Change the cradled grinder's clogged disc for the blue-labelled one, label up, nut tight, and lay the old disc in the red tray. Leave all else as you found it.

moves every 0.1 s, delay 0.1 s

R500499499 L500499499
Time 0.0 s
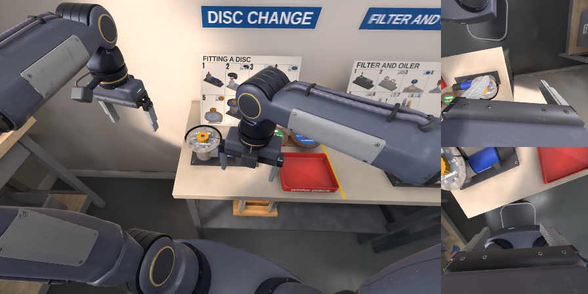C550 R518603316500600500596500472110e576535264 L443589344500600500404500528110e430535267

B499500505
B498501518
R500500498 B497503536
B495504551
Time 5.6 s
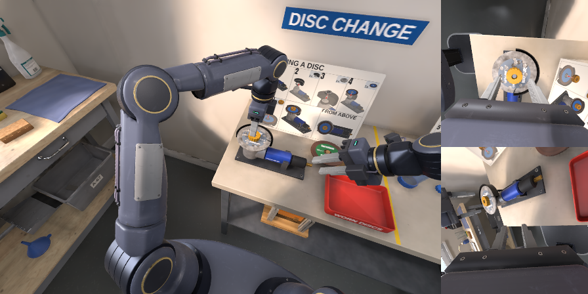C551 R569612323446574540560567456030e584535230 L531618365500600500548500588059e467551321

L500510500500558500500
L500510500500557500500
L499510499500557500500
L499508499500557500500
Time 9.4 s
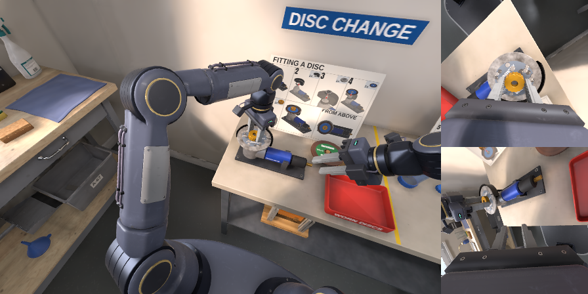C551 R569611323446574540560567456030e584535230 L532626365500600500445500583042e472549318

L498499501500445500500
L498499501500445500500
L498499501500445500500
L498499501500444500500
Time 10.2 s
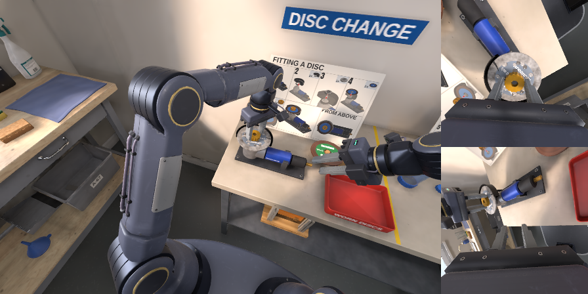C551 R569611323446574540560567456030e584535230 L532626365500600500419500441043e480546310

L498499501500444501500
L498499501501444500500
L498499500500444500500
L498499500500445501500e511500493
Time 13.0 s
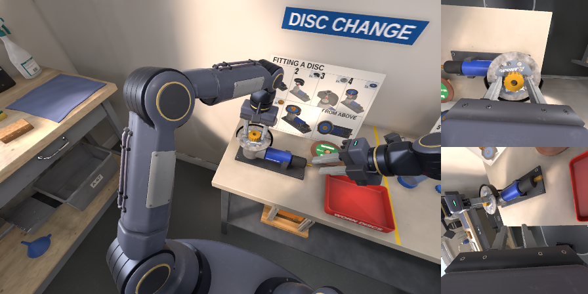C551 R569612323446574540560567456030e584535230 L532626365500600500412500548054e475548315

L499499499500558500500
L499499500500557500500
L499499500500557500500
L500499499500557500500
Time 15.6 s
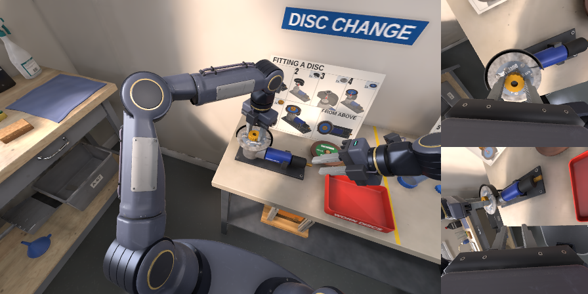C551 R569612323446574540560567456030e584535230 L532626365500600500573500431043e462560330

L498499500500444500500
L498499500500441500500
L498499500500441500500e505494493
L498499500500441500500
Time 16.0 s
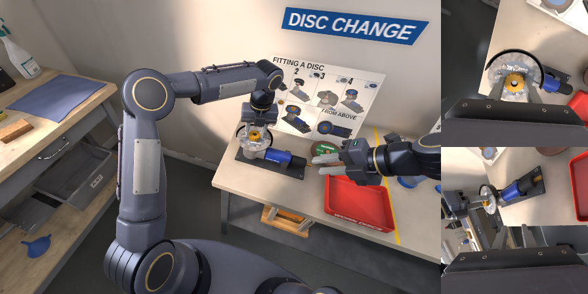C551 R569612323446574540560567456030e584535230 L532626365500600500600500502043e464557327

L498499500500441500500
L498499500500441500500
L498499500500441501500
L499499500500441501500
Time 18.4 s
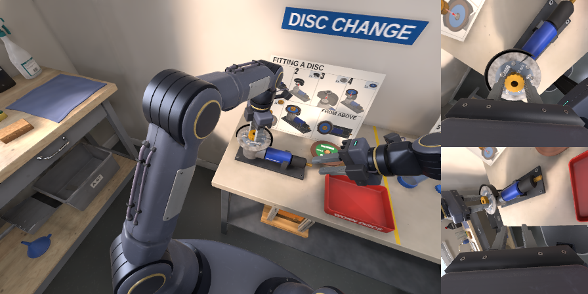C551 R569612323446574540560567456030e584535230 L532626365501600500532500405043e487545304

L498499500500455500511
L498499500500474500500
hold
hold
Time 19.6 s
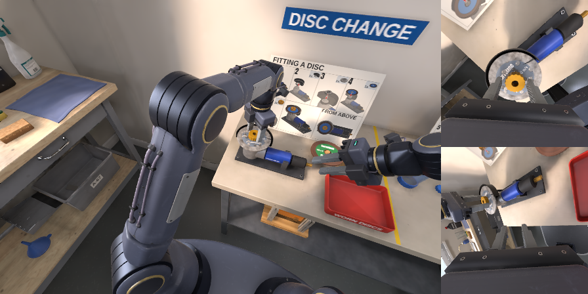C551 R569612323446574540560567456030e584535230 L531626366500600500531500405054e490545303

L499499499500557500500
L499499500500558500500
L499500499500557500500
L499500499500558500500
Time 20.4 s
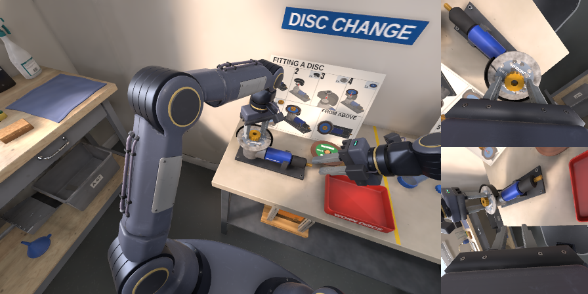C551 R569612323446574540560567456030e584535230 L531626366500600501402500478054e479546310

L499499499500557500500
L499500499500557500500
L499500499500557500500
L499499499500558501500
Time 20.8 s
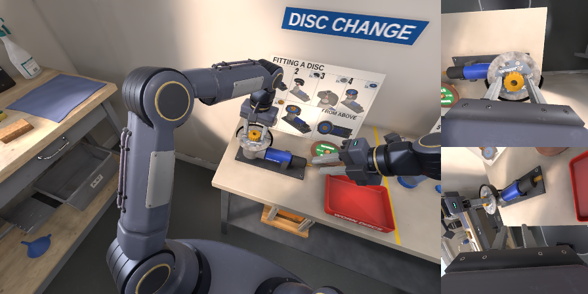C551 R569612323446574540560567456030e584535230 L532626365500600500418500557054e475547314

L499499499500557501500
L500500499500557500500
L499500499500558500500
L499499499500558500500
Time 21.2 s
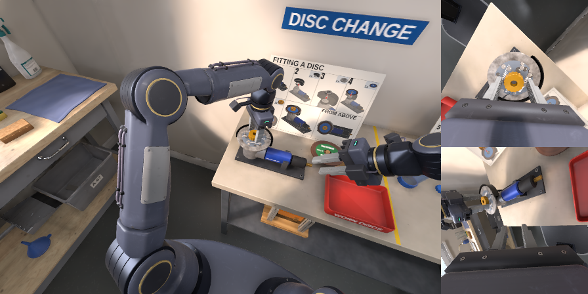C551 R569612323446574540560567456030e584535230 L532626365500600500476500597054e472550318

L499499499500557500500
L499499500500558500500
L499500500500558500500
L499499499500558500500
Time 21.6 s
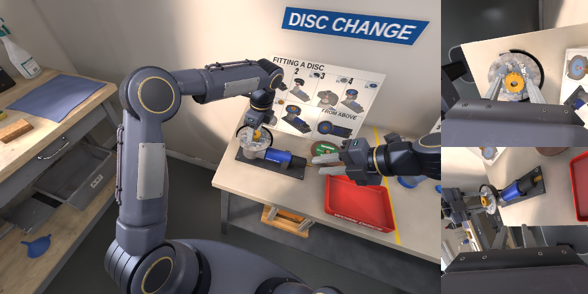C551 R569612323446574540560567456030e584535230 L531625365500600500565500576054e468552321

L500499499500557500500
L500500499500557500500
L499500499500558500500
L499499499500557500500
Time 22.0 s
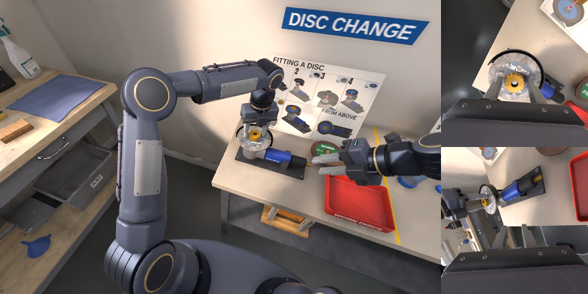C551 R569612323446574540560567456030e584535230 L532626366500600500600500503054e465555325

L499499499500556500500e493511511
L499500499500550500500
L499500500500541500478
L499499499500527500500
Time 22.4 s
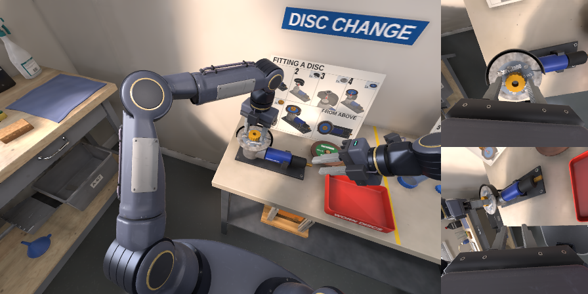C551 R569612323446574540560567456030e584535230 L531626365500600500574500433054e463559329

L500499499500512500500
hold
hold
hold
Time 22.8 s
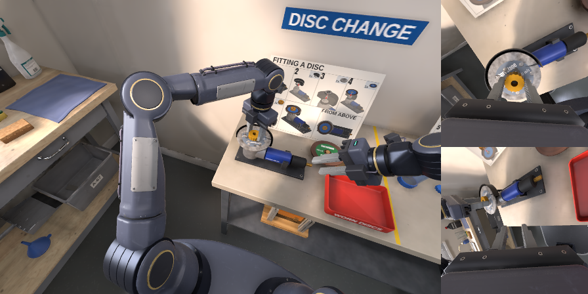C551 R569612323446574540560567456030e584535230 L532626365500600500561500421043e462560330

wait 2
L498499500501482500500
L498499500501464500500
L498499500500451500500
L498499500500446500500
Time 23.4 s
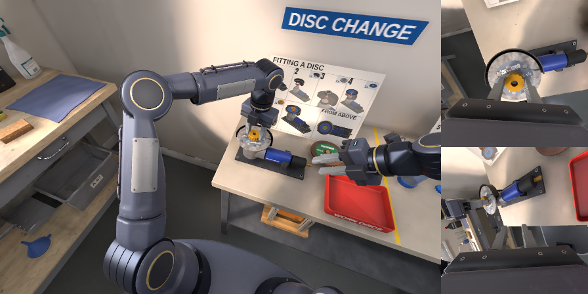C551 R569612323446574540560567456030e584535230 L532626365500600500583500445043e463559329

L498499500500442500500
L498499500500440500500
L498499500501442500500
L498499500501442500500
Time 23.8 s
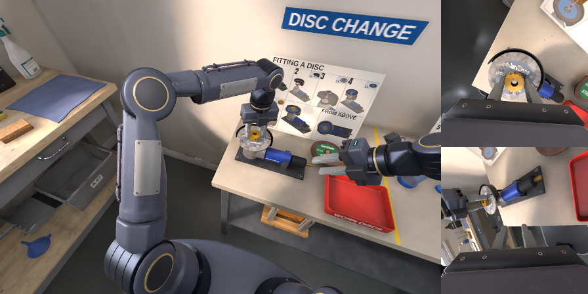C551 R569612323446574540560567456030e584535230 L532625365500600500599500514043e465555325

L498499501500440500500
L498499500500441500500
L498499500500441500500
L498499500500442501500
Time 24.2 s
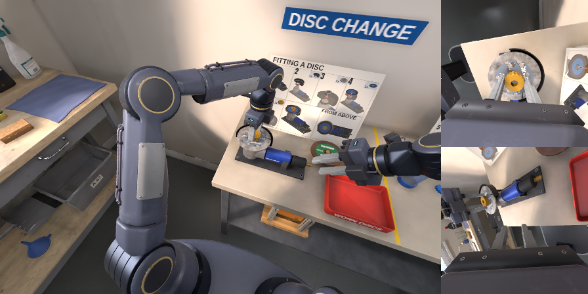C551 R569612323446574540560567456030e584535230 L532625365500600500548500588043e468552321

L498499500500442501500
L498499500500442500500
L498499500500441500500
L498499500500442500500
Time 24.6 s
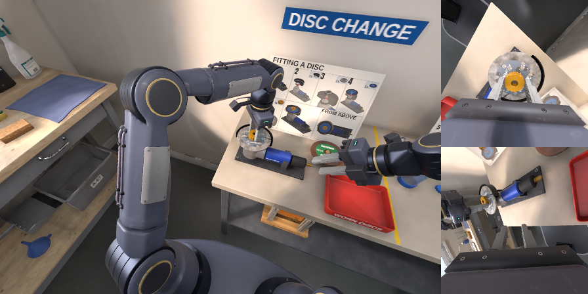C551 R569612323446574540560567456030e584535230 L532625365500600500467500594043e472549318

L498499500500442500500
L498499500500442500500
L498499500500441500500e508498494
L498499500500440500500
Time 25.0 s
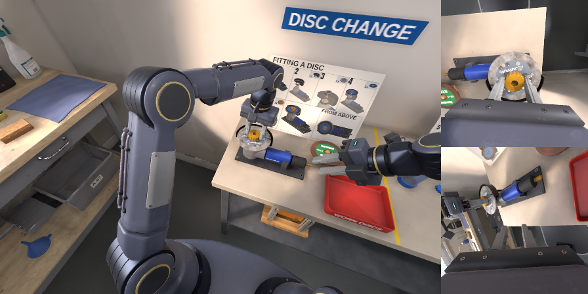C551 R569612323446574540560567456030e584535230 L532625365500600500413500549043e475547314

L498499500500441500500
L498499500500441500500
L498499500500442500500
L498499500500443500500
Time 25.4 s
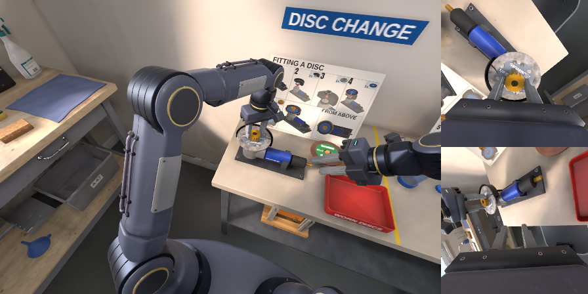C551 R569612323446574540560567456030e584535230 L532625365500600500406500467043e479546310

L498499500500442500500
L498499500500441500500
L498499500500441500500
L498500500500442500500
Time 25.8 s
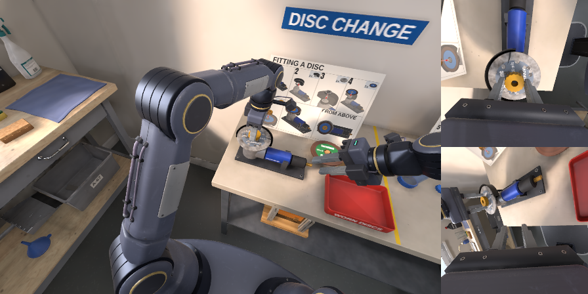C551 R569612323446574540560567456030e584535230 L532625365500600500471500404043e484545307

L498499500500442501500
L498499500500443501500
L498499500500447500500
L498500500500456500511
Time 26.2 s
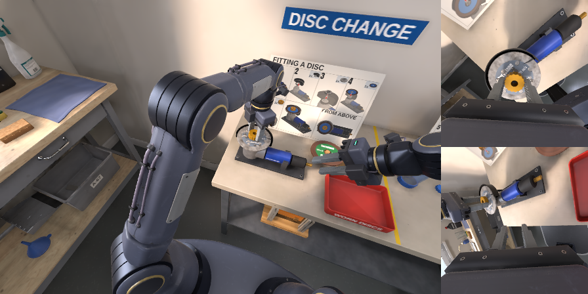C551 R569612323446574540560567456030e584535230 L532625365500600500550500414043e489545303

L498500500500474500500
L498500500500490500500
hold
L500499499500503500500
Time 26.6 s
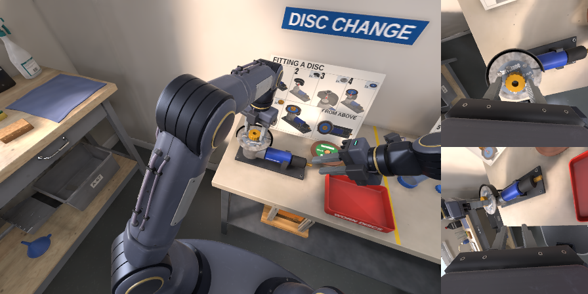C551 R569612323446574540560567456030e584535230 L531625366500600500575500434054e492545301

L500499499501518500500
L499499499500534500500
L498499500500547500500
L499499500500554500500
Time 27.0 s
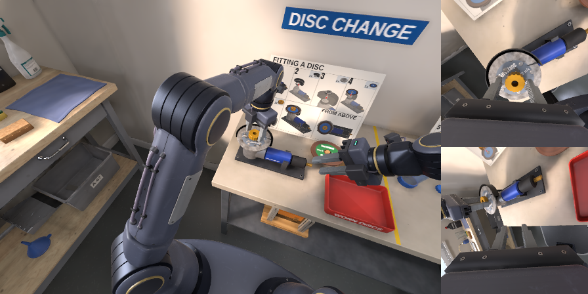C551 R569612323446574540560567456030e584535230 L531625365500600500550500413054e491545302

L499499499500556500500
L499499499500558500500
L499499499500558500500
L499500499500556500500
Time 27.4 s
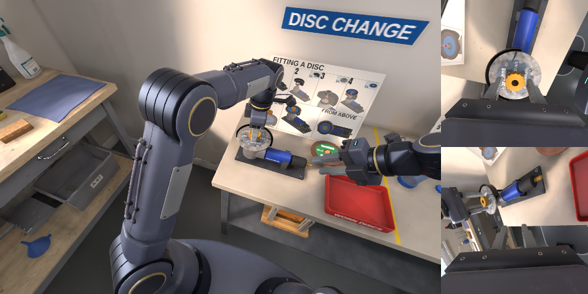C551 R569612323446574540560567456030e584535230 L531625366500600500470500405054e485545305

L499500499500558500500
L499499499500558500500
L499499499500557500500
L499499500500557500500
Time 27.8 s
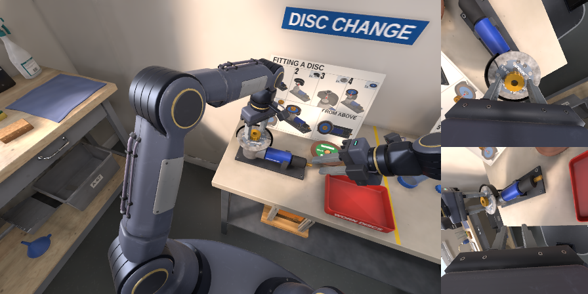C551 R569612323446574540560567456030e584535230 L531625365500600501409500458054e480546309

L499499500500558500500
L499499499500557500500
L499500499500558500500
L499500499500558500500
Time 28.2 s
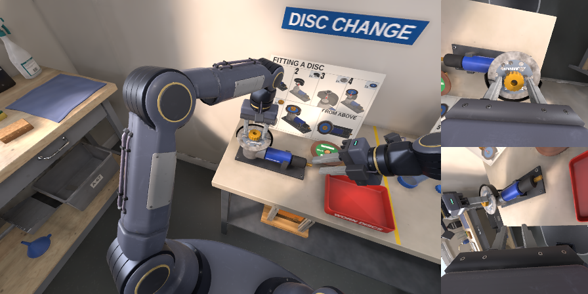C551 R569612323446574540560567456030e584535230 L531625365500600500408500538054e476547313

L499499499500558500500
L499499499500556501500
L500500499500556501500
L500500499500557500500
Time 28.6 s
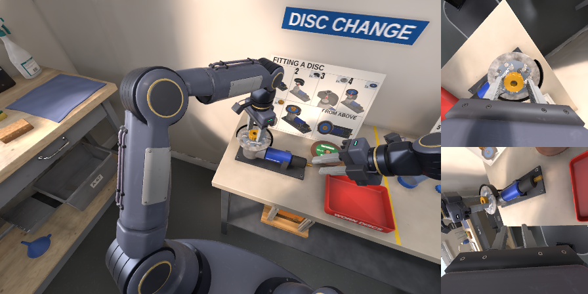C551 R569612323446574540560567456030e584535230 L531625365500600500466500594054e472549317

L499499499500558500500
L499499499500558500500
L499500499500558500500
L499500500500557500500
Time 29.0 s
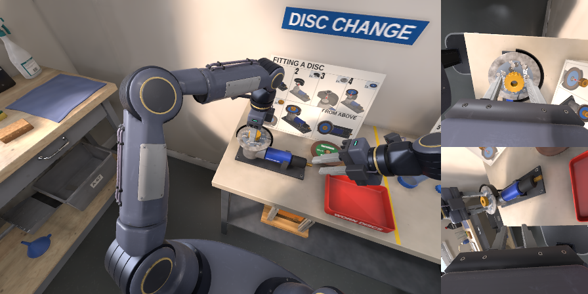C551 R569612323446574540560567456030e584535230 L532625365500600500538500592054e469551320

L499499499500557500500
L499499499500557500500
L499499499500557500500
L499500500500557500500
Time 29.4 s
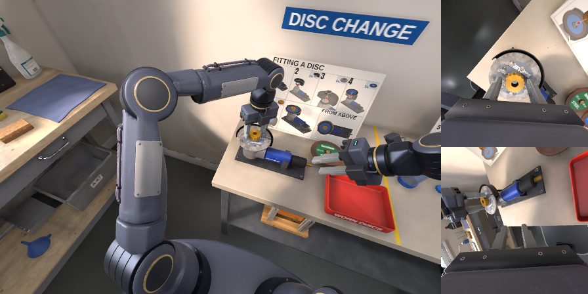C551 R569612323446574540560567456030e584535230 L531625365500600500597500524054e466554324

L500499500500557500500
L499499499500557500500
L499499498500551500500
L499500499500542500478
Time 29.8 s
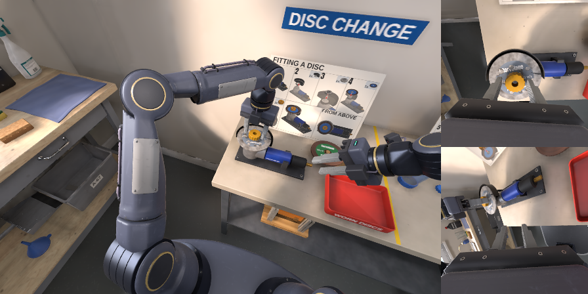C551 R569612323446574540560567456030e584535230 L532625365500600500588500453054e464557327

L500500499500526500500
L500499500500512500500
L499499499
hold
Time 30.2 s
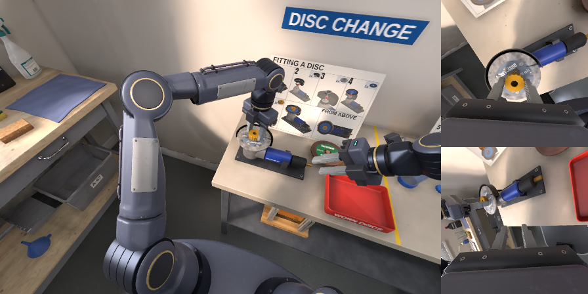C551 R569612323446574540560567456030e584535230 L532625365500600500562500421043e463559329

L498499500500500500500
hold
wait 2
L498499500500482500500
L498499500500464500500
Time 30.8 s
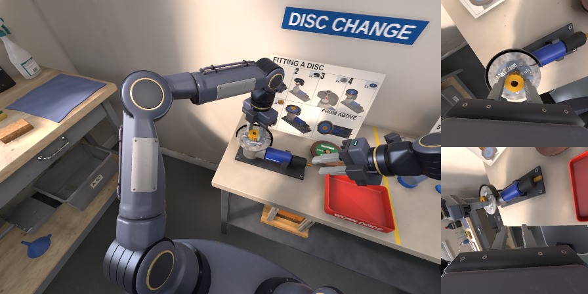C551 R569612323446574540560567456030e584535230 L532625365500600500561500421043e462559329

L498499500500450500500
L498499500500445500500
L498499500501441500500
L498499500501440500500
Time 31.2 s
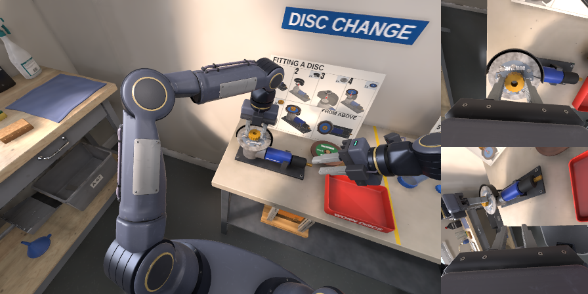C551 R569612323446574540560567456030e584535230 L532625365500600500598500481043e464556326

L498499500500441500500
L498499500500441500500
L498499500500441500500
L498499500501442500500
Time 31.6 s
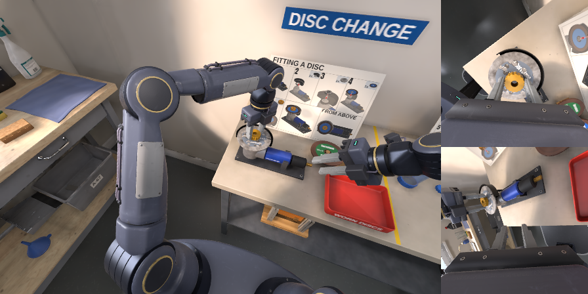C551 R569612323446574540560567456030e584535230 L532625365500600500585500552043e467553323

L498499500501442500500
L498499500500441500500
R497500500501501501500 L498499500500442500500
R495501502502501503500 L499499500500442500500
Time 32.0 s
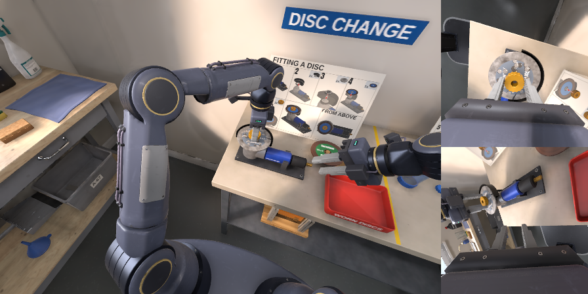C551 R569612323446574540560567456030e584535230 L532625365500600500507500600043e470550319

R491503504504502505500 L499499500500442501500
R487505506506503507500 L499499500500442501500
R483506508509503509500 L498499501500443500500
R480507510510503511500 L498499501501443500500e507497494
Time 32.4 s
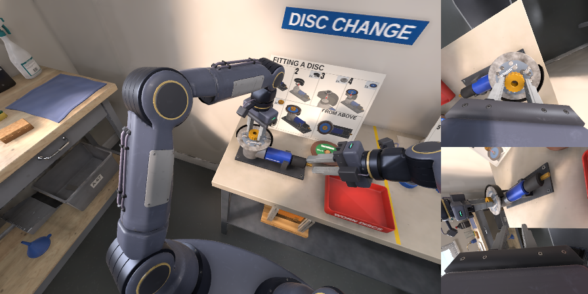C551 R565613325442566547553575459030e585535231 L532625365500600500432500573043e474548315

R478508511511504513500 L498499501501441500500
R477507511512505513500 L498499501501442500500
R478507511512505513500 L498498501501443500500
R479508511512505513500 L498498501501443500500
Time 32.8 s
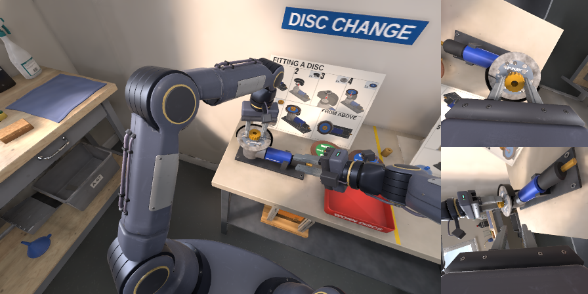C551 R557616330435549558538587469030e588537237 L532625365500600500400500508043e477547312

R480508511512504513500 L498498501500443500500
R481508512512505512500 L498498501500441500500
R483508514511507511500 L498498501501442501500
R484510516511509510500 L498497501501442501500
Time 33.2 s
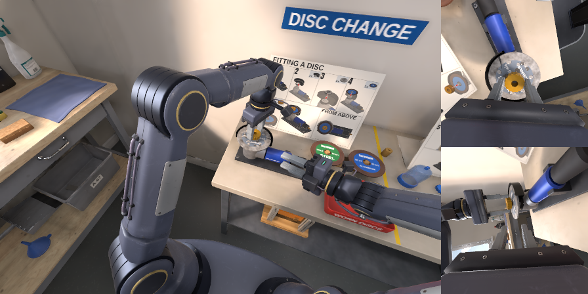C551 R549620335432526568519597482030e596541249 L532625365501600499427500432043e482545308

R486512518510511508500 L498497501500442501500
R488512519509513506500 L498497500500442500500
R491511517507512505500 L498497500500442500500
R494510514505510504500 L498497500500443500500
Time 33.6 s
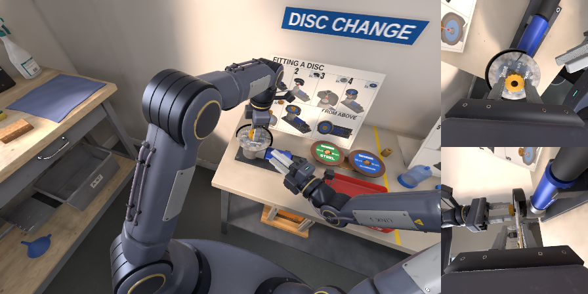C551 R543626343443506582504600496030e603552267 L532625365500600500512500401043e487545304

R496507509504507502500 L498497500500448501500
R497504505503505501500 L498497500500456501500
R498501502 L499499499501474500500
L500499499501490500500e506501496
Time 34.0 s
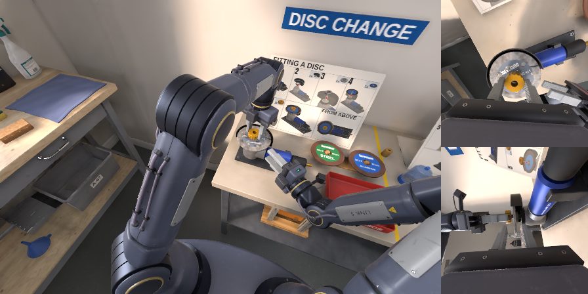C551 R542629347450500587500600500030e605560278 L531624365500600500569500428043e492545300

hold
hold
L499495500
L498489499
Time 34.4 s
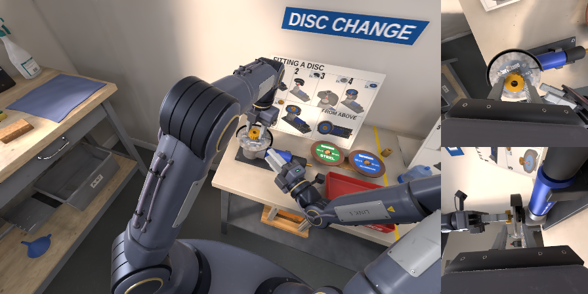C551 R542629347451500587500600500030e604560279 L532624365500600500575501434043e494545299

L497481498
L494476497500501499500
R498499502 L486476495502504497500
R495499506 L476479492505508494500
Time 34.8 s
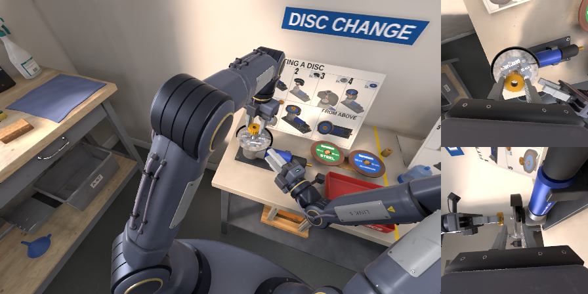C551 R542629347451500587500600500030e604560279 L530617365500600500575500434043e491544298

R492499511 L468480489507511493500
R491499514 L463481488507512492500
R491500515 L467484489506511493500
R491500515 L472486491505509494500
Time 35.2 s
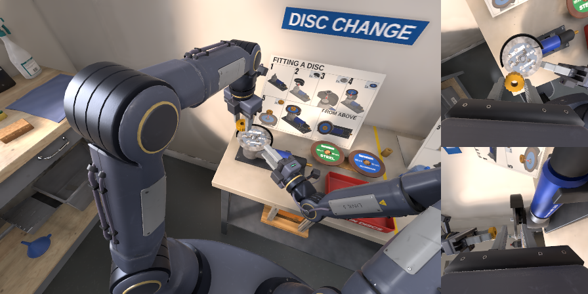C551 R539629352451500587500600500030e603561282 L517608361512599509563500422043e475535290

R493500512 L482491493503506497500
R495499508 L489494496502503498500
R497499504 L495497498501502499500
L498498498
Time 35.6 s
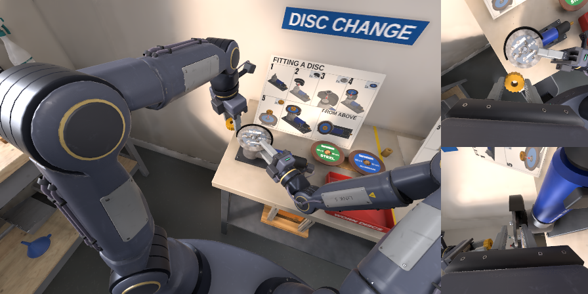C551 R537629357451500587500600500030e601562285 L510605359518598513557500418043e462532284

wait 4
R500499499
L500499499
hold
hold
R500499499500500500470
hold
hold
R499500499
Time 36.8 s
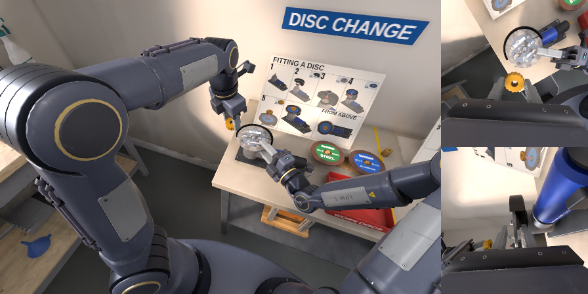C551 R536629357451500587500600500030e601562285 L510605358518598512556500417043e461532284

hold
hold
hold
hold
